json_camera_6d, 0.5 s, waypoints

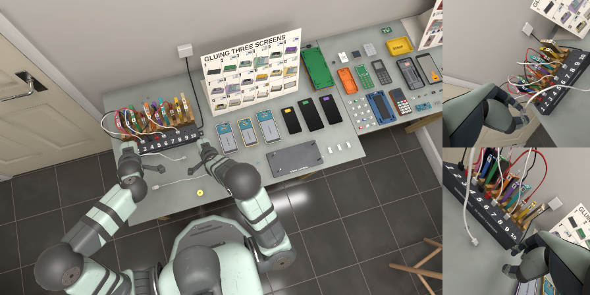R -81 16 1190, -9 28 95, -28 -93 25, 11, tips 12 22 104, 13 55 105, 5 37 62, -8 34 56. L -292 30 985, -17 31 94, 29 93 -25, 6, tips 12 -25 105, 13 -49 105, 5 -38 53, -9 -36 47. Base. Camera 1253, 2 -26 -96
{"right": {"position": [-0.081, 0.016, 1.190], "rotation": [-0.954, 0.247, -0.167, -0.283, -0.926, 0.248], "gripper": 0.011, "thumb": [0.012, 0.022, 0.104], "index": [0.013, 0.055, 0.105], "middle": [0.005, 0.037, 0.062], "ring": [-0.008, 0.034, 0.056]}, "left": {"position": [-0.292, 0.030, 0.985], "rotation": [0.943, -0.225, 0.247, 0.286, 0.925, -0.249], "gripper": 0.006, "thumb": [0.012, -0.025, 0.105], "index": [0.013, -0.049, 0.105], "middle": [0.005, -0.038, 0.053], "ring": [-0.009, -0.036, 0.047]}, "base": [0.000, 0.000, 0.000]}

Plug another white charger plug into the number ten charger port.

{"right": {"position": [-0.083, 0.017, 1.192], "rotation": [-0.955, 0.247, -0.167, -0.283, -0.926, 0.249], "gripper": 0.011, "thumb": [0.012, 0.023, 0.104], "index": [0.013, 0.056, 0.105], "middle": [0.005, 0.037, 0.062], "ring": [-0.008, 0.034, 0.056]}, "left": {"position": [-0.287, 0.023, 0.976], "rotation": [0.946, -0.227, 0.230, 0.282, 0.927, -0.247], "gripper": 0.000, "thumb": [0.013, -0.036, 0.102], "index": [0.015, -0.039, 0.102], "middle": [0.005, -0.037, 0.053], "ring": [-0.009, -0.036, 0.047]}, "base": [0.000, 0.000, 0.000]}
